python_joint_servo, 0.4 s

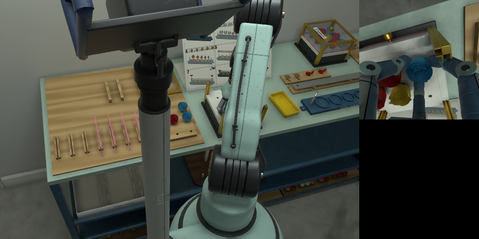R joints 29 25 120 8 29 -80, 349 -203 99, 0 0 -100, 72 69 0, 30, tips 0 -23 146, 20 12 146, -20 12 147. Torso joints 272. Base. Camera -389 317 1030, 60 -26 -75, -32 -94 7
arm.servo_j([0.502, 0.429, 2.090, 0.147, 0.506, -1.394])
arm.gripper.move(0.030)
arm.move_thumb(0.000, -0.023, 0.146)
arm.move_index(0.020, 0.012, 0.146)
arm.move_middle(-0.020, 0.012, 0.147)
torso.move(0.272)
base.move(0.000, 0.000, 0.000)

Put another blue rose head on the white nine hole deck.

arm.servo_j([0.503, 0.434, 2.087, 0.148, 0.503, -1.396])
arm.gripper.move(0.015)
arm.move_thumb(0.000, -0.019, 0.145)
arm.move_index(0.015, 0.009, 0.144)
arm.move_middle(-0.014, 0.009, 0.145)
